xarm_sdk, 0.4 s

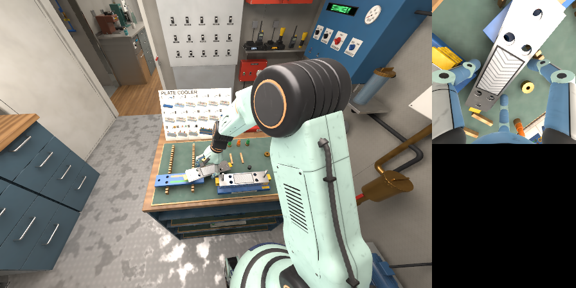R 442 208 53, -1 26 -97, 94 34 8, 91, tips 0 -54 146, 46 27 146, -47 27 146. Base. Head -5 49. Camera 46 204 680, 66 -5 -75, -8 -100 0
arm.set_servo_cartesian([441.8, 207.8, 52.9, 175.5, -14.2, 111.1])
arm.set_gripper_position(547)
arm.move_thumb(0.0, -53.8, 146.5)
arm.move_index(46.1, 26.9, 146.3)
arm.move_middle(-46.6, 27.2, 146.2)
base.move(0.0, 0.0, 0.0)
head.move(-4.6, 48.6)

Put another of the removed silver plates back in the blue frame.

arm.set_servo_cartesian([442.1, 208.2, 52.9, 175.5, -14.2, 111.0])
arm.set_gripper_position(422)
arm.move_thumb(0.0, -44.8, 146.5)
arm.move_index(37.1, 20.9, 146.3)
arm.move_middle(-37.6, 21.2, 146.2)
base.move(0.0, -0.1, 0.0)
